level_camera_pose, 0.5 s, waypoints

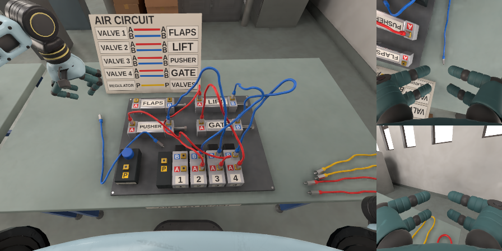R 620 412 156, 87 0 48, 48 0 -87, 26, tips 18 -21 109, 19 21 109, -19 21 109, -19 -21 109. L -321 410 381, 0 100 0, -93 0 -35, 26, tips 19 21 109, 19 -22 109, -19 -21 109, -19 21 109. Base. Head 0 57. Camera 1410, 0 84 54, 100 0 0
R655603289587500548548500413026t500500500i500500500m500500500r500500500 L420603345500600500407500465026t500500500i500500500m500500500r500500500 B500500500 E500500

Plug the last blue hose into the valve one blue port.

R655603289587500548548500413027m500501500 L415639345504600492408500460027t500501500i500499500 E499500
